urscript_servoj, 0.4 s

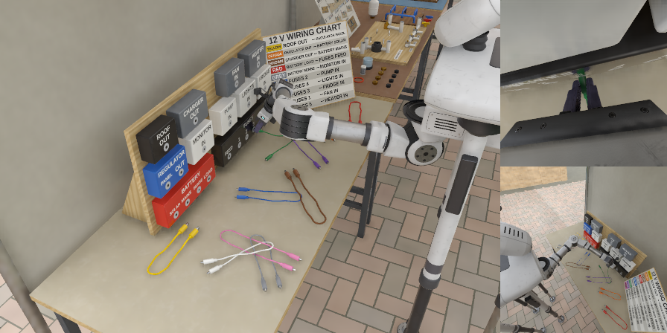R joints -26 100 104 93 108 66 106, 864 -178 68, 48 0 -88, 0 -100 0, 12. Torso joints 656. Base. Camera 145 1166 1051, 39 -69 -61, -88 -46 -4
servoj([-0.4504, 1.7532, 1.8068, 1.6209, 1.8932, 1.1506, 1.8502])
rq_move(227)
set_torso([0.656])
set_base([0.000, 0.000, 0.0000])

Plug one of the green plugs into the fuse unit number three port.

servoj([-0.4457, 1.7507, 1.8096, 1.6043, 1.9044, 1.1423, 1.8541])
rq_move(255)
set_base([0.000, 0.000, 0.0002])
